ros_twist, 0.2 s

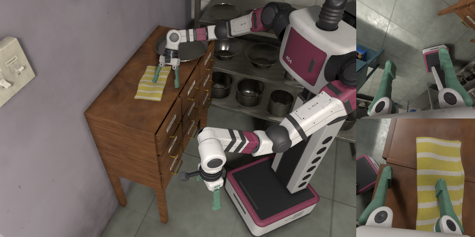R 488 -381 913, 39 41 -83, 70 -71 -2, 100. L 562 212 935, 0 0 -100, 0 -100 0, 100. Camera 813 621 1818, -24 -63 -74, -92 38 -3

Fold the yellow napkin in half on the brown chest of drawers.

right_twist: {linear: {x: -0.081, y: 0.085, z: 0.000}, angular: {x: 0.02, y: -0.02, z: -0.09}}
right_gripper: {position: 0.100}
left_twist: {linear: {x: 0.000, y: 0.000, z: 0.000}, angular: {x: 0.00, y: 0.00, z: 0.00}}
left_gripper: {position: 0.100}
